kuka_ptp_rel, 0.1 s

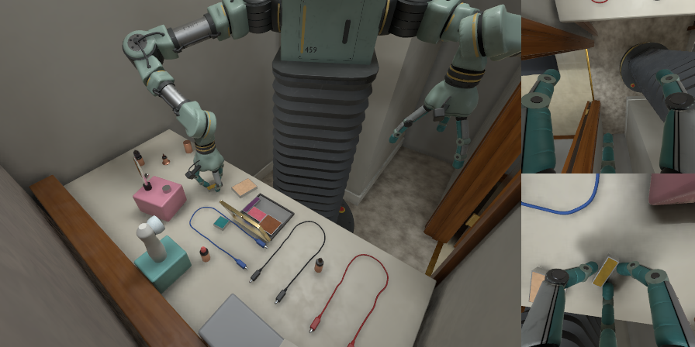R joints 74 60 -113 116 -136 73 -2, 370 -315 16, 0 0 -100, -70 -72 0, 32, tips 0 -26 148, 20 11 146, -20 11 146. L joints 81 61 -71 133 -130 126 -63, 359 275 260, 0 0 -100, 0 -100 0, 142, tips 0 82 147, 71 -41 147, -71 -41 147. Torso joints 438. Base. Camera 950 4 652, -71 -18 -68, -22 97 -3

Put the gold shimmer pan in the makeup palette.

R: PTP_REL {A1 0.25, A2 0.13, A3 0.03, A4 0.25, A5 0.08, A6 0.26, A7 -0.09}
